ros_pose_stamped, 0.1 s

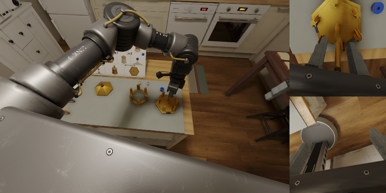R 404 -377 398, 0 0 -100, 0 -100 0, 110. L 502 -35 158, 0 0 -100, 99 -14 0, 36. Base. Head 15 59. Camera 116 17 717, 49 13 -86, 26 -97 0
right_pose: {position: {x: 0.4038, y: -0.3773, z: 0.3979}, orientation: {x: 1.000, y: 0.000, z: 0.000, w: 0.000}}
right_gripper: {position: 0.1100}
left_pose: {position: {x: 0.5019, y: -0.0350, z: 0.1577}, orientation: {x: -0.755, y: -0.655, z: -0.001, w: 0.001}}
left_gripper: {position: 0.0361}
base: {forward: 0.0000, left: 0.0000, turn_left: 0.000}
head: {pan: 0.260, tilt: 1.033}

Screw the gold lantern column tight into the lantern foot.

right_pose: {position: {x: 0.4036, y: -0.3775, z: 0.3982}, orientation: {x: 1.000, y: 0.000, z: 0.000, w: 0.000}}
left_pose: {position: {x: 0.5014, y: -0.0346, z: 0.1536}, orientation: {x: -0.605, y: -0.796, z: -0.001, w: 0.001}}
base: {forward: 0.0002, left: 0.0000, turn_left: 0.000}
head: {pan: 0.258, tilt: 1.033}
